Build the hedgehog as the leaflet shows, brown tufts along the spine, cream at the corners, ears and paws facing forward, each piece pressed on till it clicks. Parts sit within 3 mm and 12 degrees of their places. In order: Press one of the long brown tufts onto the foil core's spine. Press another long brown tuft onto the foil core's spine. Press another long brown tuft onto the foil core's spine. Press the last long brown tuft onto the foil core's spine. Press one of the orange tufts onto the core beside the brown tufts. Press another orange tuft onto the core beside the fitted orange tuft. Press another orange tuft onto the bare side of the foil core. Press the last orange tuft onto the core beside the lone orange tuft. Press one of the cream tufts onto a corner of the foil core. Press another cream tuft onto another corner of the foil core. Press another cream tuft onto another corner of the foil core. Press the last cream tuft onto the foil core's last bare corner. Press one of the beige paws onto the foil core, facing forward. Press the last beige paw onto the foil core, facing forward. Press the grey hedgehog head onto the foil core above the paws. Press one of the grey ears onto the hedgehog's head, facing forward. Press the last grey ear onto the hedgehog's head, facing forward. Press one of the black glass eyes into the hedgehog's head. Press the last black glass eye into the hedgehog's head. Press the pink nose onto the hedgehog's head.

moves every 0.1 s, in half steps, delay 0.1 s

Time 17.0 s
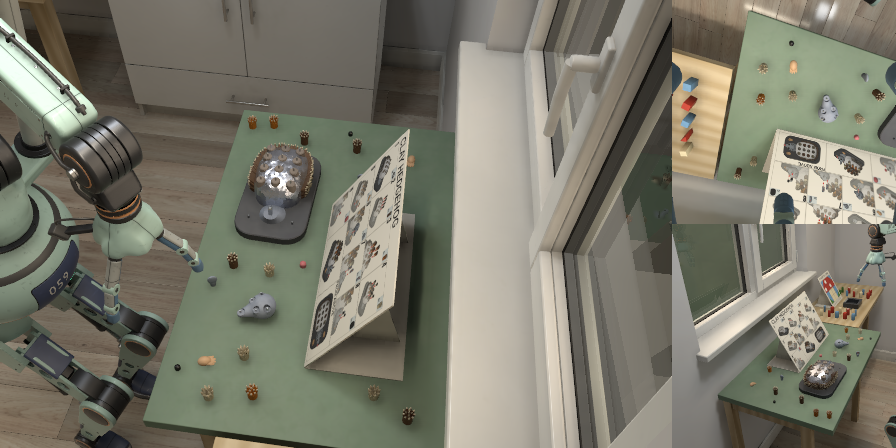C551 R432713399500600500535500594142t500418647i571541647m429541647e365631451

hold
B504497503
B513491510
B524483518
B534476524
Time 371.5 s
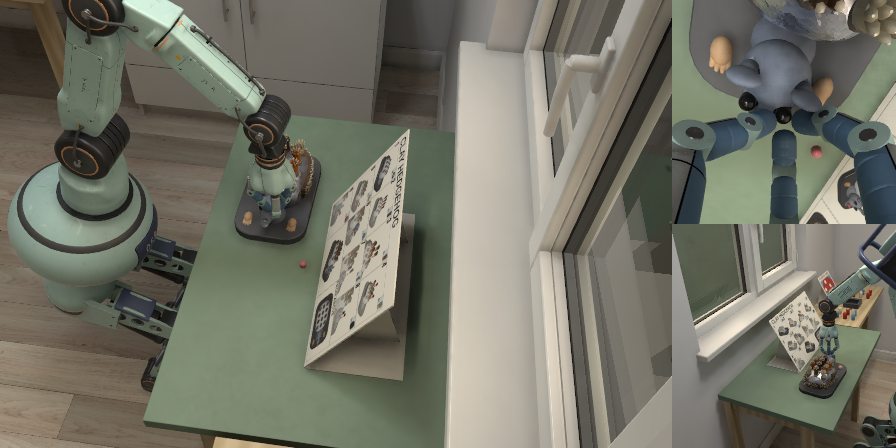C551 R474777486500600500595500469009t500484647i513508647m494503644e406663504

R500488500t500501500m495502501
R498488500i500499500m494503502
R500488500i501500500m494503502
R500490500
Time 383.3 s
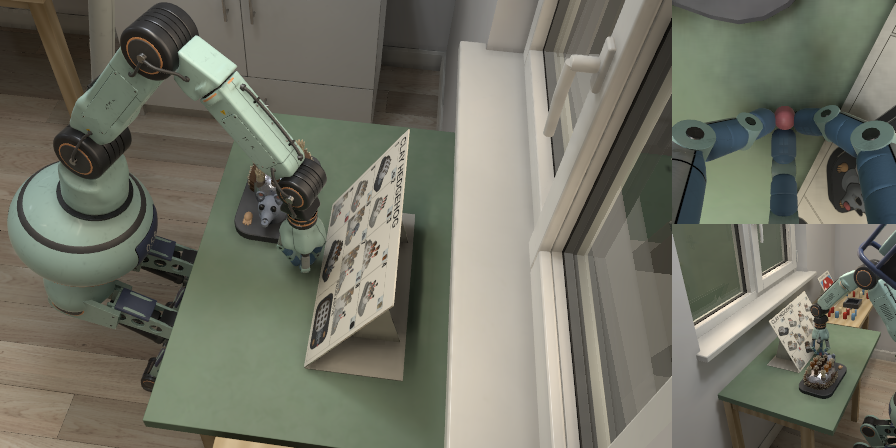C551 R490794463500600500593500464009t500485646i514508646m495503646e429676492

R496470502
R492458505500502500500
R487452509500508500500
R479452514500512500500
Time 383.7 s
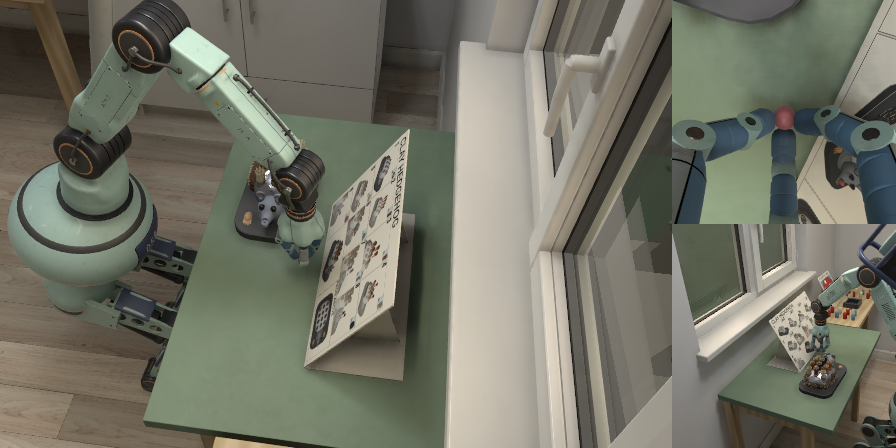C551 R488786463500600500593500463009t500485646i514508646m495503646e424672494

R474454521500514500500
R470460523500516500500
R466464525500516500500
R462474528500516502500
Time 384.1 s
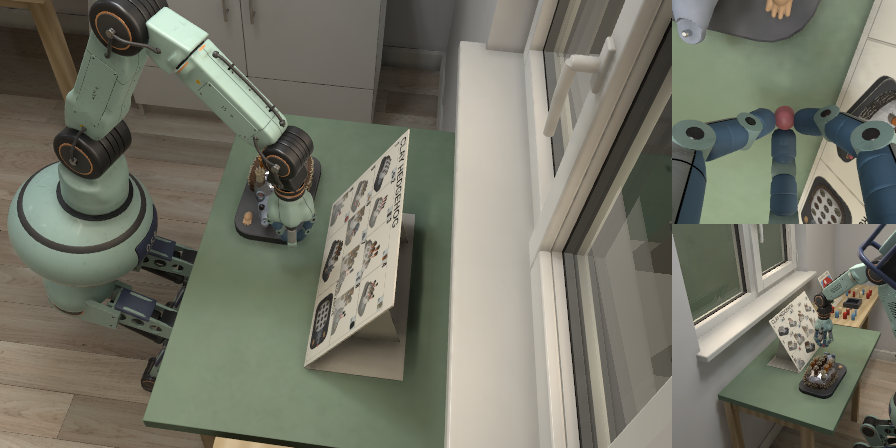C551 R482777468501600500588499453009t500485646i514508646m495503646e414666499

R461482530500518502500
R459492532500518500500
R459502532500516500500
R462506528500514502500
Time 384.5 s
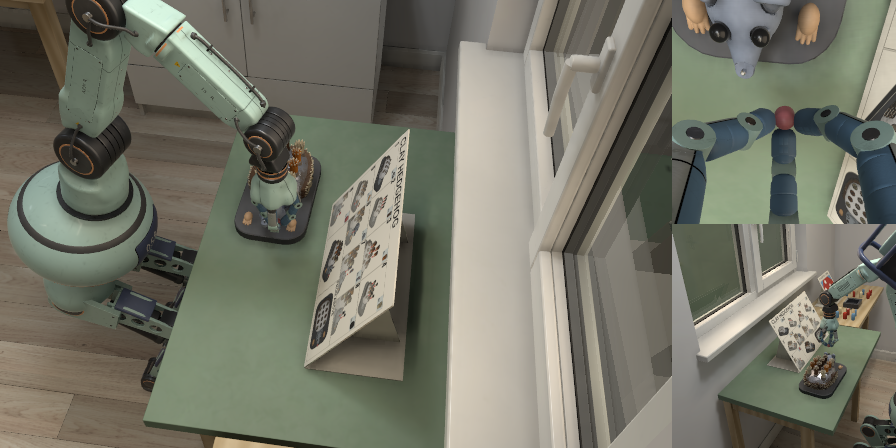C551 R473774475501600500581499442008t500485646i514508646m495503646e405663503

R472508521502512502500
R483508514502508500500
R493508507
hold
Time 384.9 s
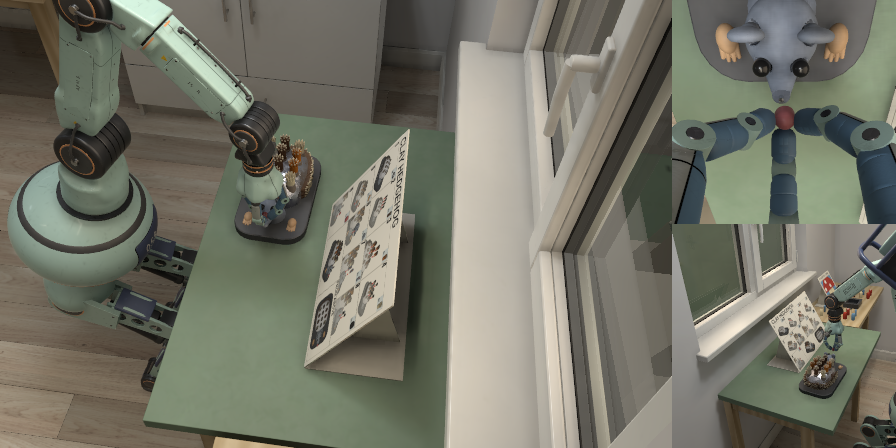C551 R468775479500600500576500436008t500485646i514508646m495503646e402662505

hold
hold
hold
R500502500
R500506500
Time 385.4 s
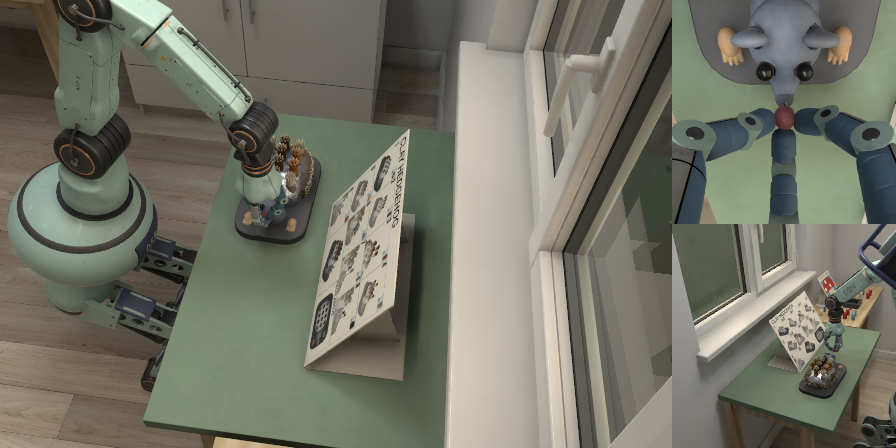C551 R468776479500600500577500436008t500485646i514508646m495503646e402662505

R500508500
R500508500
R500508500
R500506502i498497499m501500499
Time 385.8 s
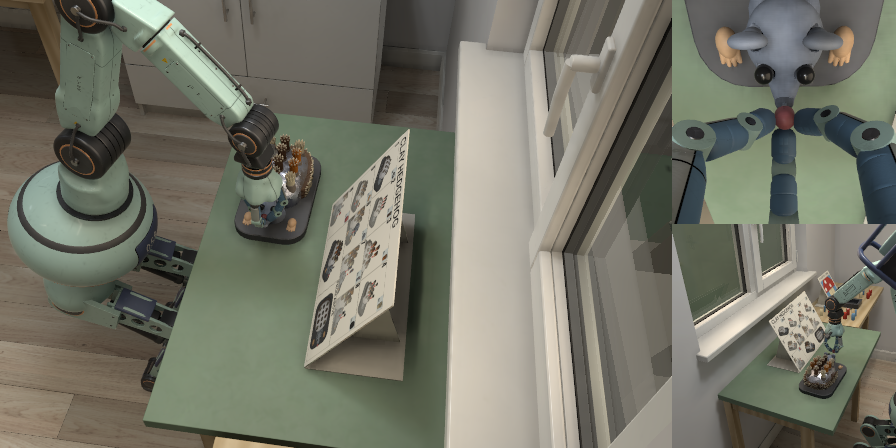C551 R468778479500600500577500436008t500485646i514508646m495503646e403662504

R500504502
R500504500
hold
hold
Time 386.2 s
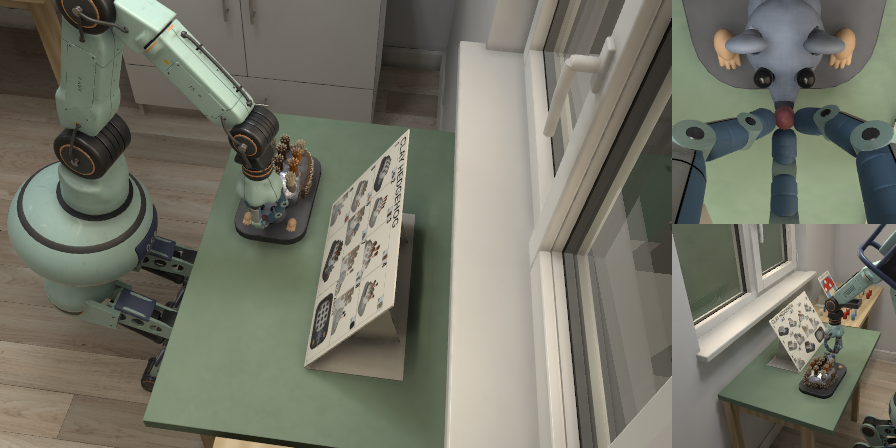C551 R468779479500600500577500436008t500485646i514508646m495503645e404663504

hold
Rt500504499i497497499
hold
R500502500
R500504500i496497498m502499499
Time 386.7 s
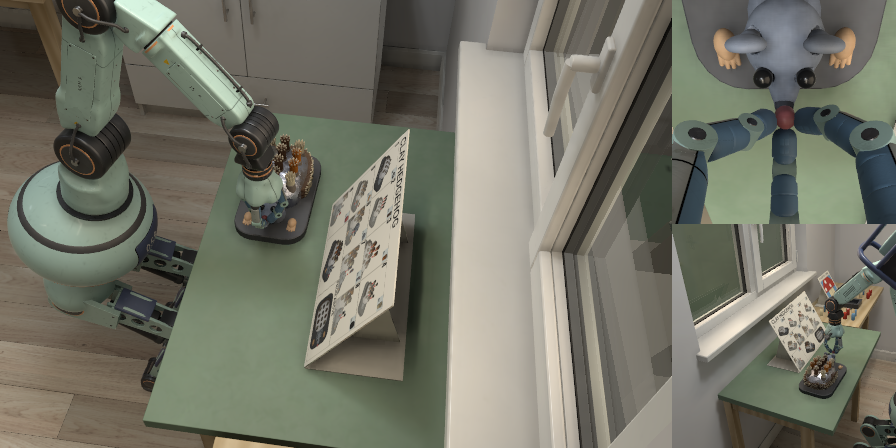C551 R468779479500600500577500436008t500486646i514508647m496503645e404663504

R500504500
R498504500
R498504500
R500504500t500503498i495496497
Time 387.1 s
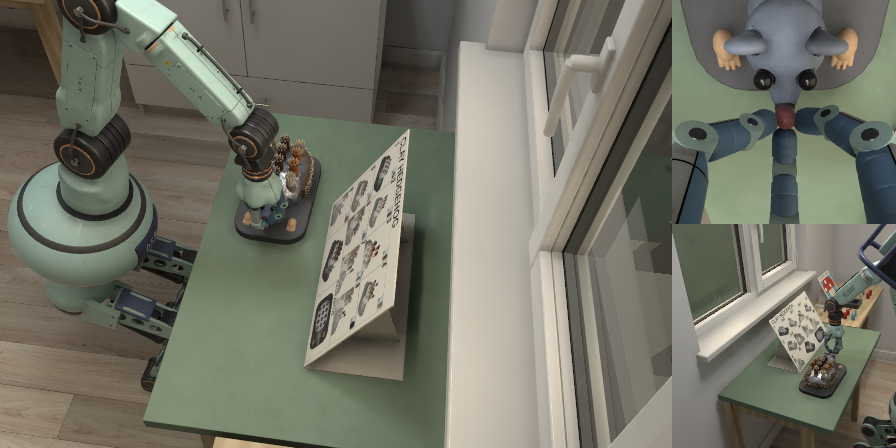C551 R468780479500600500577500436007t500486646i514509647m496503645e404663504

R500504500t500502499i496496498
R500504500
R500504500t500503499
R500504500t500503498
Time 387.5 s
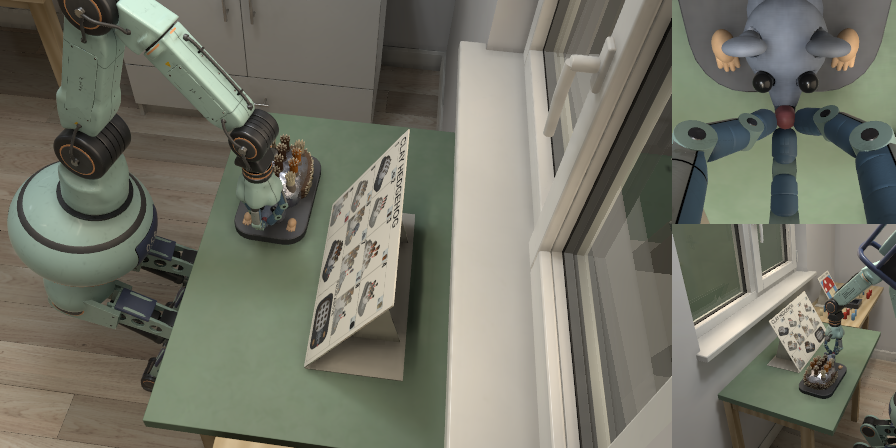C551 R468780479500600500577500436007t500486646i514508647m496502645e405663504

hold
R500504500
Ri495495497m502499499
R500504500t500504499m503499499
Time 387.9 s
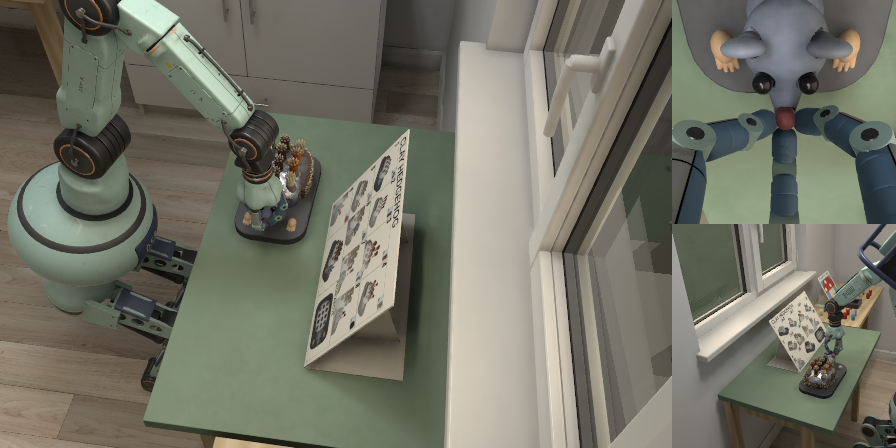C551 R468781479500600500577500436007t500486646i513508646m496502644e405663504

R500506500t500505498i494495496
hold
R500506500i495495497
hold
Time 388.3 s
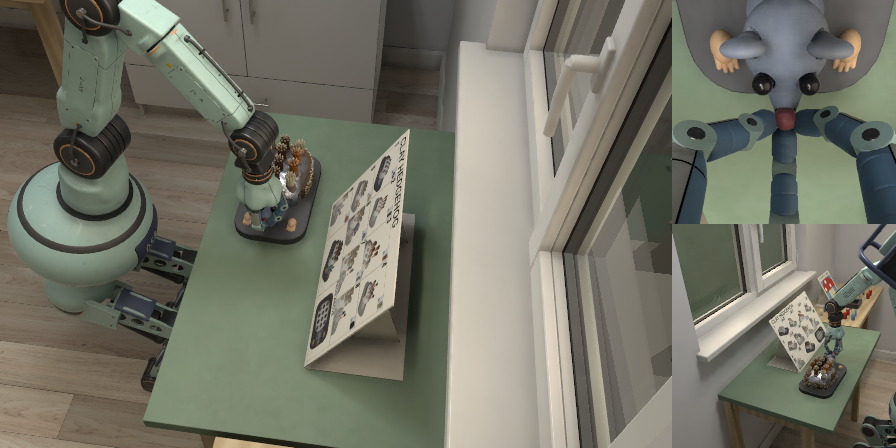C551 R468781479500600500577500436006t500486646i513508646m497502644e406663503

R500500500
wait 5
Ri496494498m503499498
hold
R500500502
hold
R500500500
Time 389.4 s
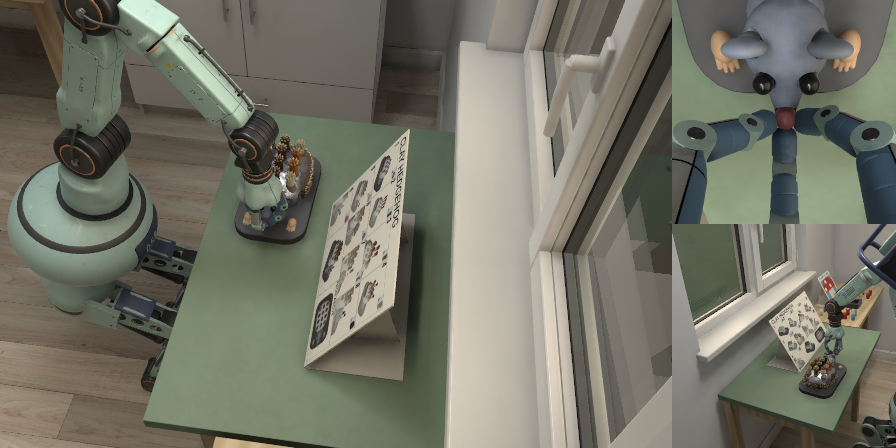C551 R468781479500600500577500436006t500486646i514508646m497502644e405663504

hold
hold
Rt500502499i497495498m500501500
hold
hold
Rt500503499i496495498m501501500
Ri497495498m500501501
hold
hold
R500500500
Ri496495498m502499499
Ri497496498m501498499
R500500500m500499500
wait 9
Rt500501499i499498499
Rt500501500i499500500
Rt500498500i502501500m498501500
Rt500496500i504502500m496502500
Rt500494500i505502500m489506501
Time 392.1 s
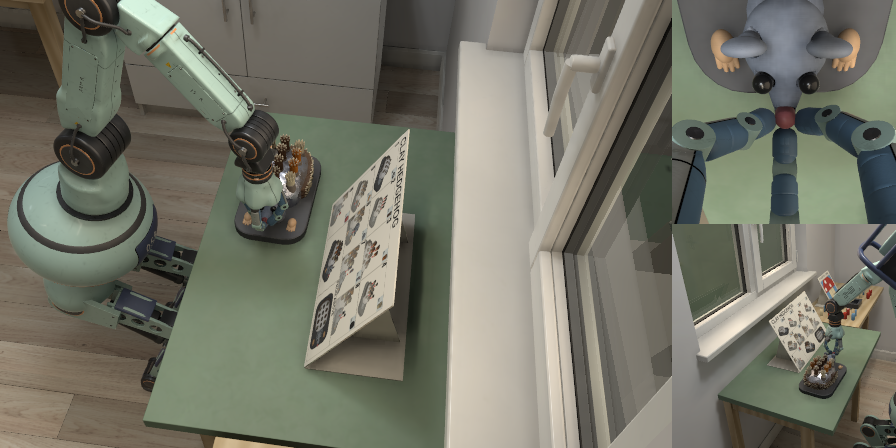C551 R468781479500600500577500436011t500483646i515509646m495504645e405663504

Rt500496500i505502500m489506501
Rt500499500i501500500
Ri499499500
Rm497501500
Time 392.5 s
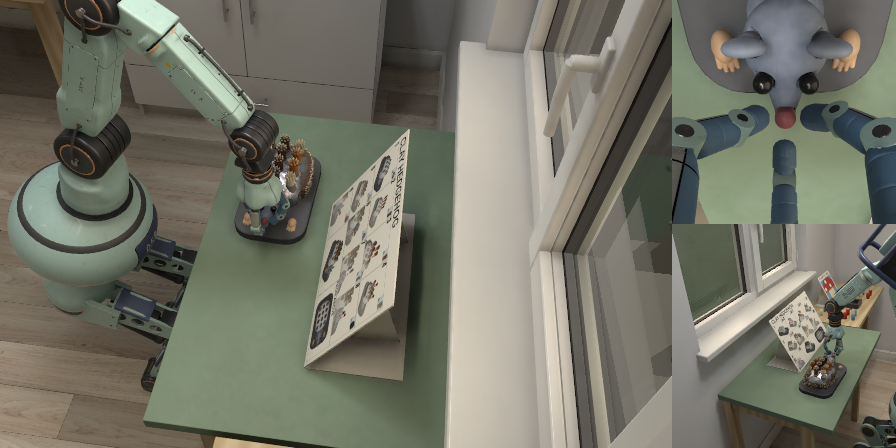C551 R468781479500600500577500436024t500480646i518510646m484509646e405663504

hold
hold
hold
R500492498
R500484498
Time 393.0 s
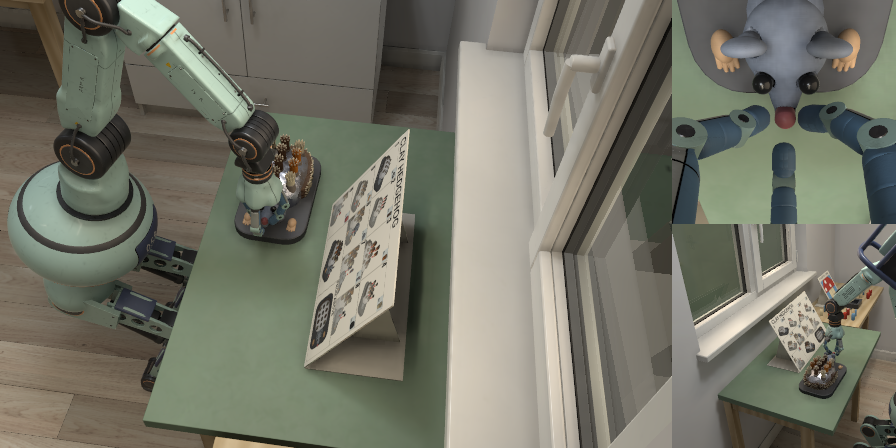C551 R468780479500600500577500436024t500480646i518510646m483510646e405663504

R500474498
R500468496
R500476496
hold
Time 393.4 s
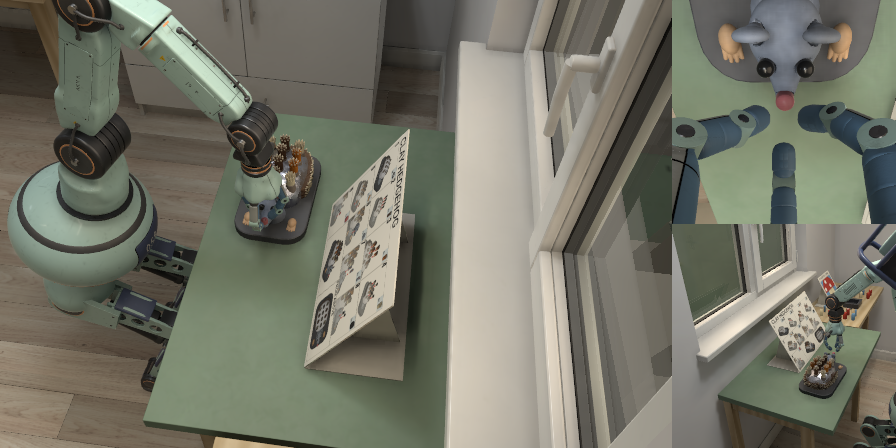C551 R468774478500600500577500436024t500480646i517510646m483510646e401662505

hold
hold
R489476487
R477454470t500494500i505503500m495503500
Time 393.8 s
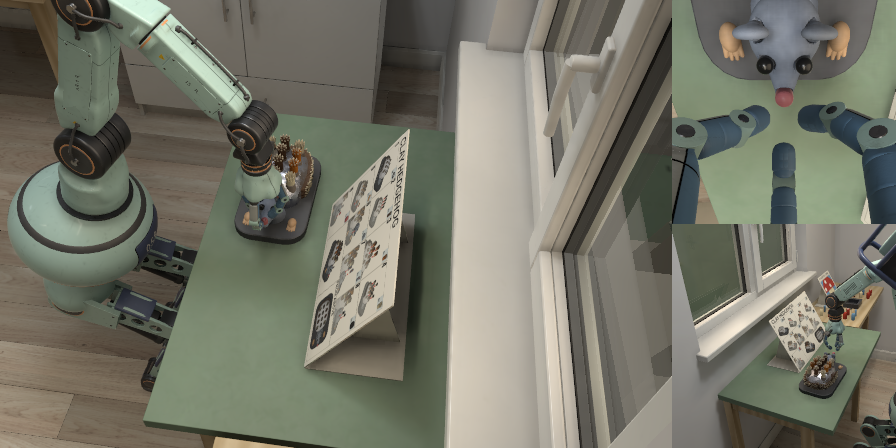C551 R467772477500600500577500436024t500480646i518510646m483510646e400661505

R468458455
R465474447t500494500i505503500m495503500
R462482443t500485500i513508500m487508500
R460482444t500494500i506504500m494503500
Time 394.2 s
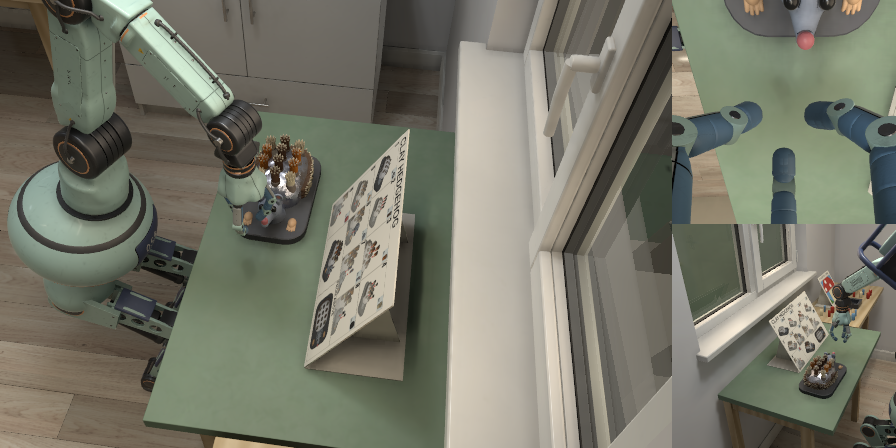C551 R459765466501600501577500436042t500470647i525514646m475514646e396660508

R461482445t500486500i513508500m487508500
R461482447t500495500i505503500m495503500
R468484455t500485500i514508500m486508500
R474488464t500495500i505503500m495503500
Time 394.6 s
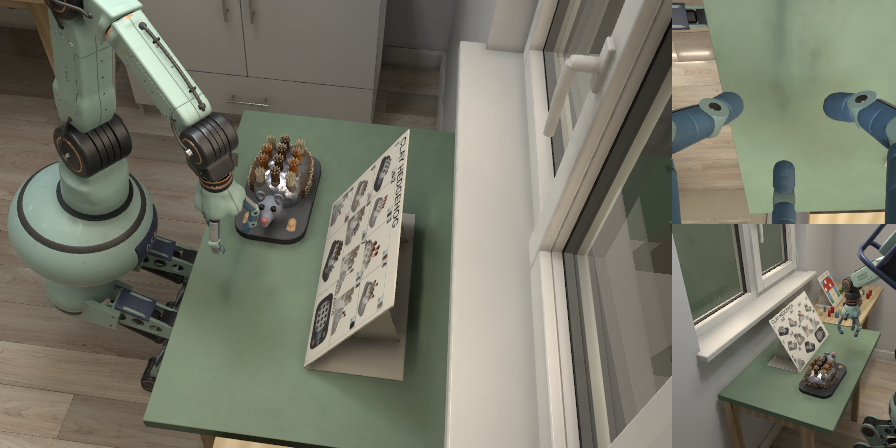C551 R451761455501600501577500436068t500457647i536521647m464521646e395660510

R482494476t500486500i513507500m487507500
R489496485t500478500i520511500m480511500
Rt500468500i528516500m472516500
Rt500475500i522513500m478513500
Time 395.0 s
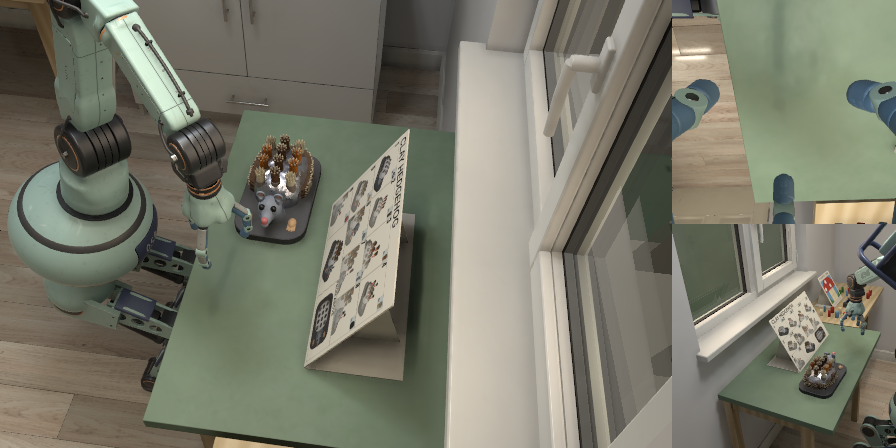C551 R448760451500600501577500436120t500431648i559534648m441534647e396660510

Rt500488499
Rt500496499i504502499
hold
Rt500499500
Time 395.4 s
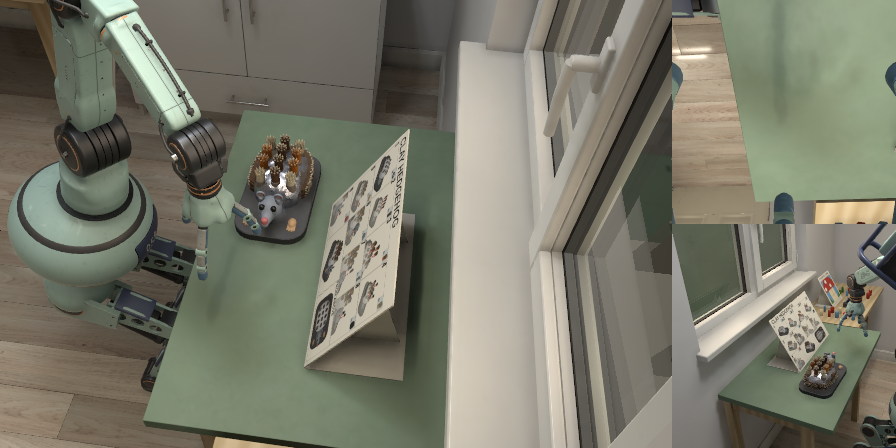C551 R448760451500600500577500436142t500418646i571541647m429541647e396660510

hold
hold
hold
hold
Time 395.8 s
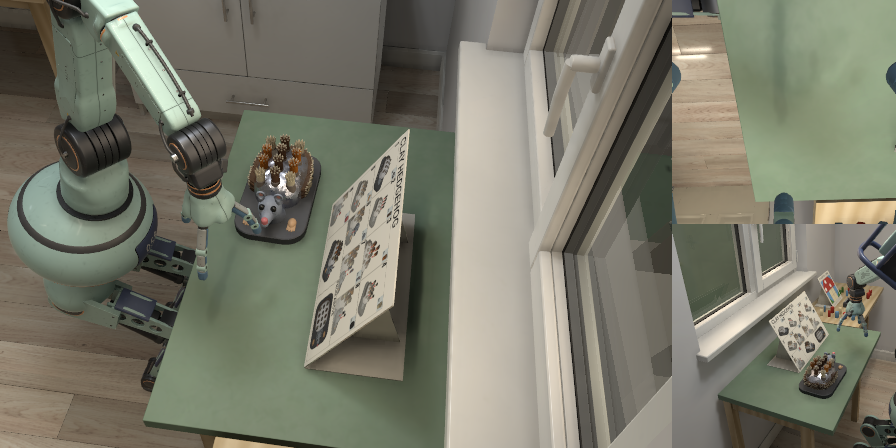C551 R448760451500600500577500436142t500418647i571541646m429541647e396660510

hold
hold
hold
hold
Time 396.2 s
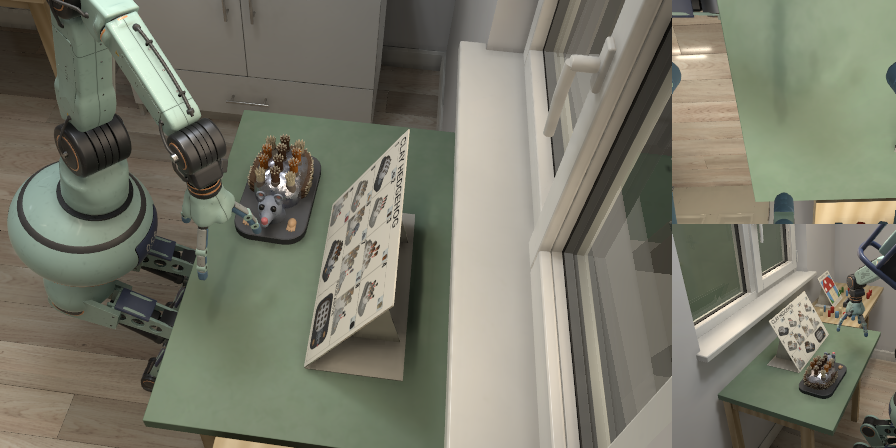C551 R448760451500600500577500436142t500418647i571541646m429541647e396660510

done
